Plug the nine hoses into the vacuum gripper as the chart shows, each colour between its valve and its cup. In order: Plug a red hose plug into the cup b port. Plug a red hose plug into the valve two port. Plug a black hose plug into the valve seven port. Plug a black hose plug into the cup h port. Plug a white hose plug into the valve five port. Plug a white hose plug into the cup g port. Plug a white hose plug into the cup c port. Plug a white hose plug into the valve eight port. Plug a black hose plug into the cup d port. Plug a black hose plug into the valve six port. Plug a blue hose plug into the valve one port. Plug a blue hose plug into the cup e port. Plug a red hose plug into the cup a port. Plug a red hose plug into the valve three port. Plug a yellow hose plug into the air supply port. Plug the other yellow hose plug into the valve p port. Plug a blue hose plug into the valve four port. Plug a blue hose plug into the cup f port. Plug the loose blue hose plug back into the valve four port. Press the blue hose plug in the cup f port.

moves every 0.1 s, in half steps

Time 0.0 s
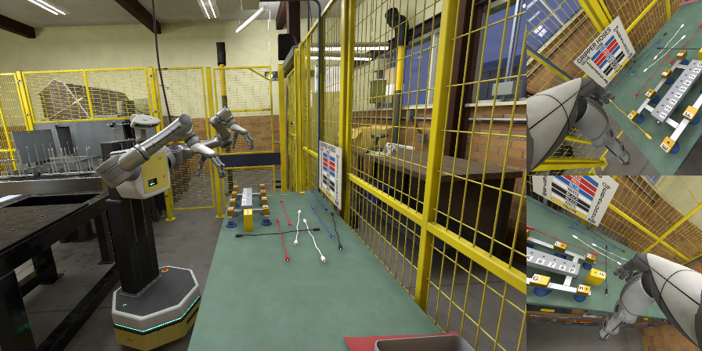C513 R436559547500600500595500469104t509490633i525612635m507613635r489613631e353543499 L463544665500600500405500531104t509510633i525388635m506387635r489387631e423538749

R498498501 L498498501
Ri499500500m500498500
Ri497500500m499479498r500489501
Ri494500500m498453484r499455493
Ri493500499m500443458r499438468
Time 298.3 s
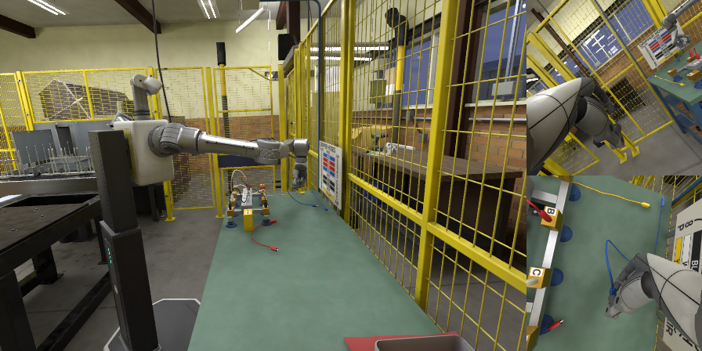C513 R537594589472576441527565571002t518538622i519562624m507549567r489547561e501534526 L378561738548588502412548496013t516470622i518429623m507453581r489456572e270496687

R456480565520478526500t501513495
R453482564521478524500t501509497i502491496r500500499
R449482561521478524500t500507498i501493497
R448482559521478524500t500506498i501494497
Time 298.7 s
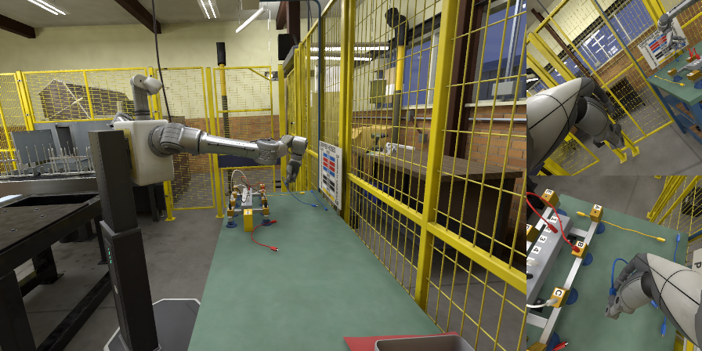C513 R526590605467578447500556583002t518538622i519562624m507549567r489547560e500536535 L378561738548588502412548496013t516470622i518429623m507453581r489456572e270496687

R446484558521480522500t500508497i501492496
R442484555521480522500t500506498i501494497
R439484553523478522500t500506498i501492496
R439484553523478522500t501508498i502491496
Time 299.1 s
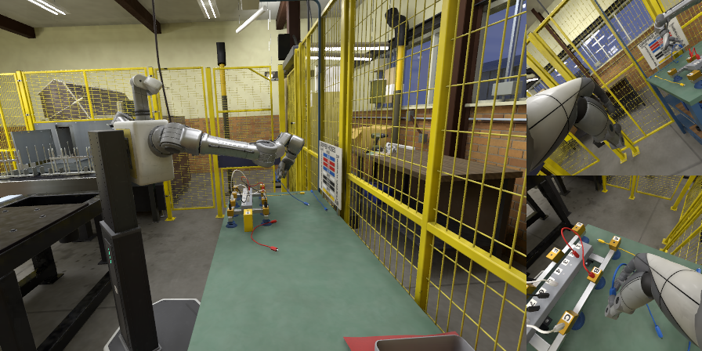C513 R514587618462580454479541589002t518537622i519563624m507549567r489547560e498538543 L378561738548588502412548496013t516470622i518429623m507453581r489456572e270496687

R437486552524478520500t501509497i502490495e488512540
R435486554524480520500t501508498i502491496e488512540
R433488553524480520500t501509497i502490495e483518541
R428492554526480521500t501511496i502488494e480526545
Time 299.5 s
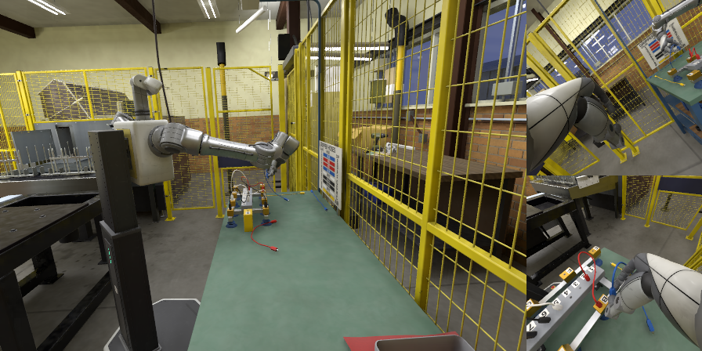C513 R500584630457581461460521589002t518537622i519562624m507549567r489547560e496542550 L378561738548588502412548496013t516470622i518429623m507453581r489456572e270496687

R422498554524480520500t501509497i502490495e476526544
R416506553522482518500t501510497i502489495
R416524545517488513500t501509497i502490495
R424542530512492509500t501511496i501489494
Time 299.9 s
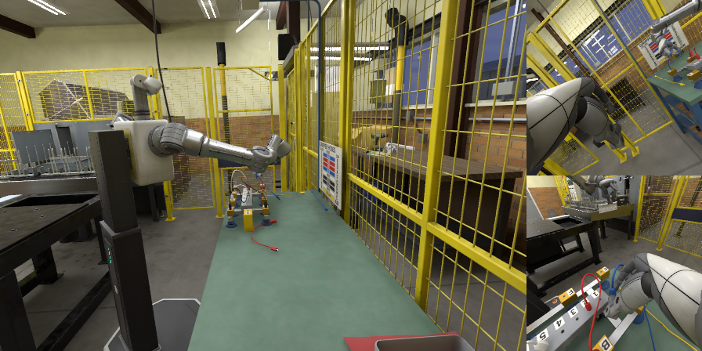C513 R483586642452581468447502585002t518537622i520562624m507549567r489547560e491548557 L378561738548588501412548496013t516470622i518429623m507453581r489456572e270496687

R451552514t501512496i501487494
R481552503t501513496i502486493
R497532497t501509497i502490495
R499512496t501506498i501493497
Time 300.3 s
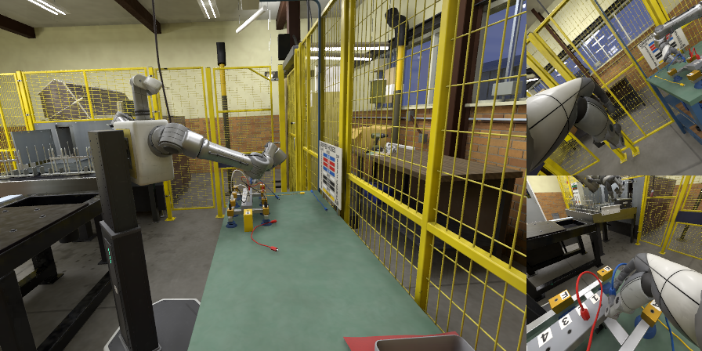C513 R477595644450581469445499584002t518537622i520562624m507549567r489547560e488555558 L378561738548588502412548496013t516470622i518429623m507453581r489456572e270496687

Rt500506498
hold
hold
hold
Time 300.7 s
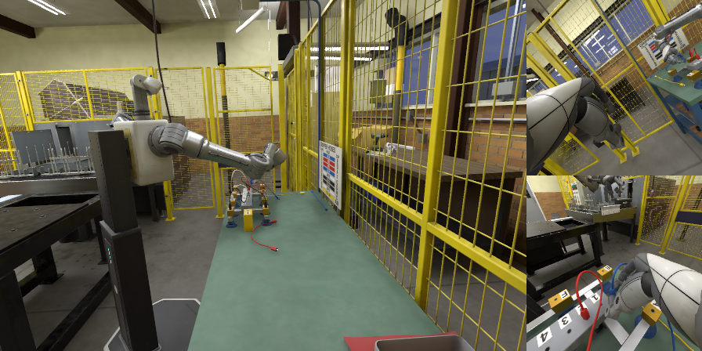C513 R477596644450581469446499584002t517537622i519562624m507549567r489547560e488555558 L377561738548588502412548496013t516470622i518429623m507453581r489456572e270496687

hold
R501498496
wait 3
R499502498502490500500
R497506497502478499500
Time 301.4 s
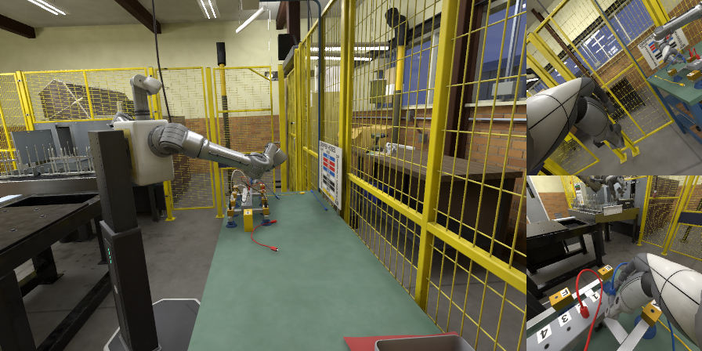C513 R477597644452581467442498581002t517537622i519562624m507549567r489547560e487555559 L378561738548588502412548496013t516470622i518429623m507453581r489456572e270496687

R496510499500474498500
R497508497500476498500
R492506490500484498500t501507498
R488502482t501507498
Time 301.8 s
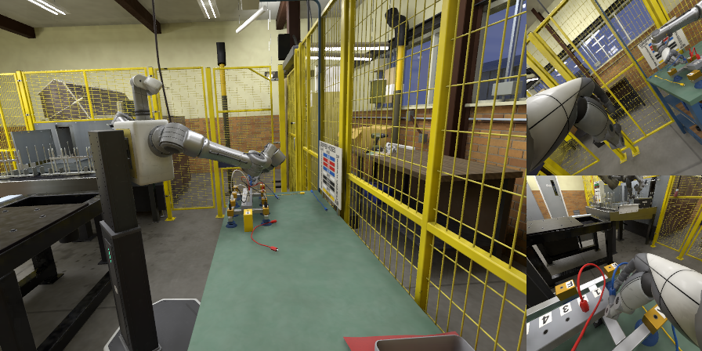C513 R476599643458582461431499572002t517537622i519562624m507549567r489547560e485553566 L378561738548588501412548496013t516470622i518429623m507453581r489456572e270496687

R488500476t500507498
R486500476t500506498
R485498478
R486498482t500508498i501492496
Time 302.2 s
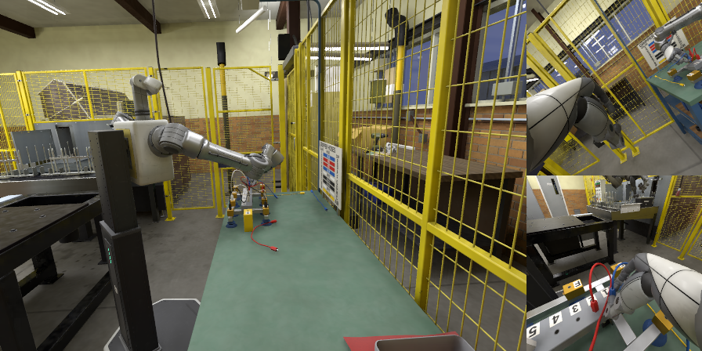C513 R473599639458582461431499572002t517537622i519562624m507549567r489547560e486556560 L378561738548588502412548496013t516470622i518429623m507453581r489456572e270496687

R491498487t500507498
Rt500507498i501493497
Rt500507498
hold
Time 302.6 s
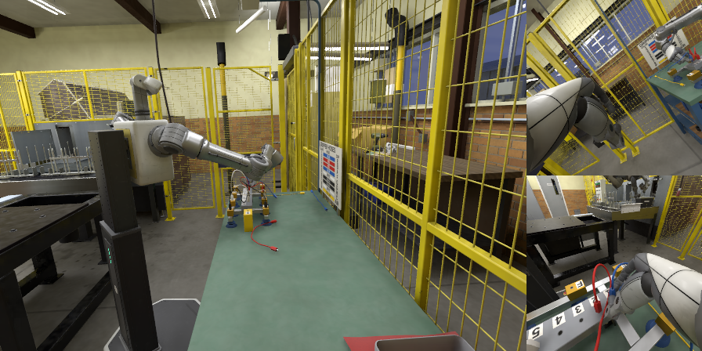C513 R473599638458582461431499572002t517537622i519562624m507549567r489547560e487557558 L378561738548588502412548496013t516470622i518429623m507453581r489456572e270496687

hold
hold
hold
hold
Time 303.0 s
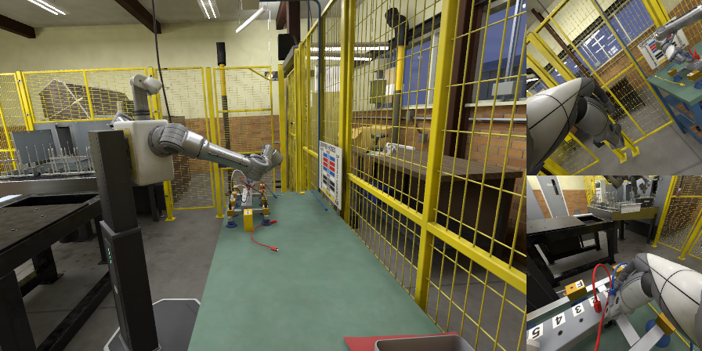C513 R472599638458582461431499572002t517537622i519562624m507549567r489547560e487557558 L378561738548588502412548496013t516470622i518429623m507453581r489456572e270496687

hold
hold
hold
hold
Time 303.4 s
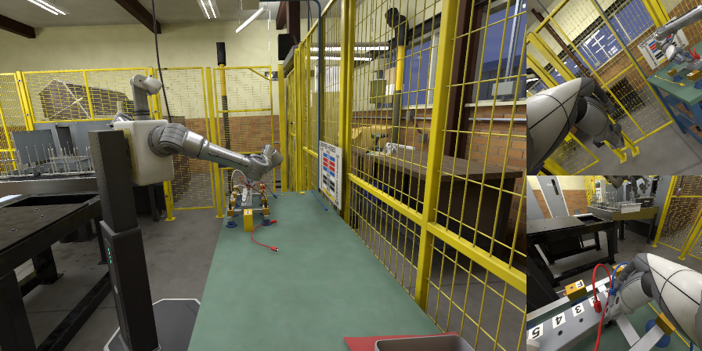C513 R473599638458582461431499572002t517537622i519562624m507549567r489547560e487557559 L378561738548588502412548496013t516470622i518429623m507453581r489456572e270496687

hold
hold
hold
hold
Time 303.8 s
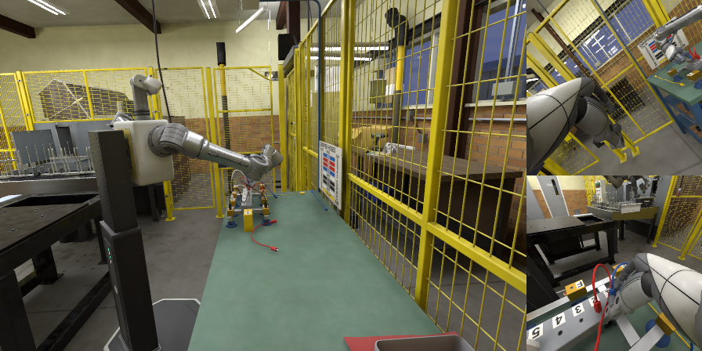C513 R472599638458582461431499572002t517537622i519562624m507549567r489547560e487557559 L378561738548588502412548496013t516470622i518429623m507453581r489456572e270496687

hold
hold
hold
hold
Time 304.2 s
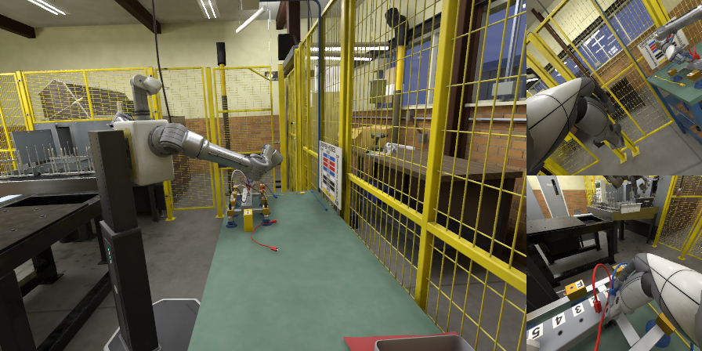C513 R472599638458582461431499572002t517537622i519562624m507549567r489547560e487557559 L378561738548588502412548496013t516470622i518429623m507453581r489456572e270496687

hold
hold
hold
R500504498
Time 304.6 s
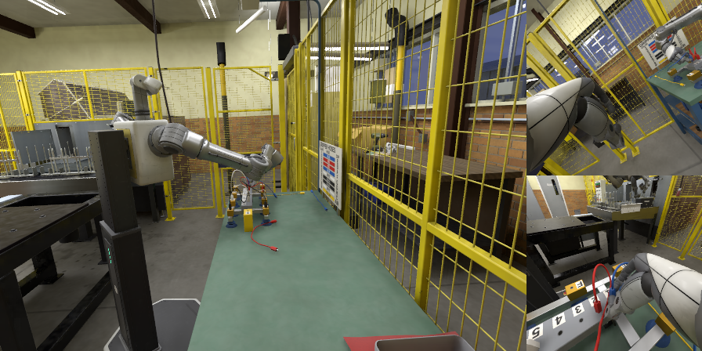C513 R473599638458582461431499572002t517537622i519562624m507549567r489547560e487557559 L378561738548588502412548496013t516470622i518429623m507453581r489456572e270496687

R500510498500502500500e499496510
R500510498
R500506498
R499504496500500500500t501507498
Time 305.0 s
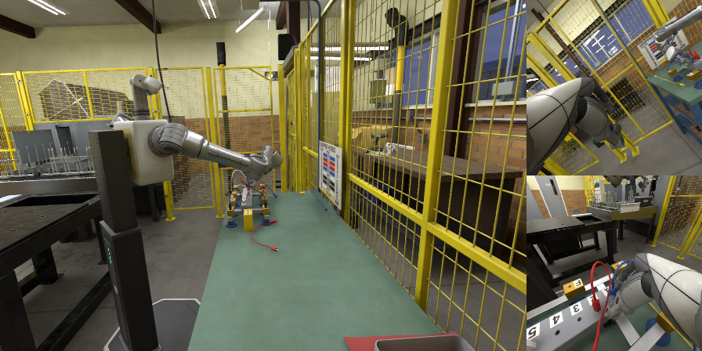C513 R473601639457582461431499573002t517537622i519562624m507549567r489547560e487556559 L377561738548588502412548496013t516470622i518429623m507453581r489456572e270496687

R499504496t501509498i502491496
Rt501510497i502490495
Rt501511496i502488494
Rt501515495i502485492r500500501
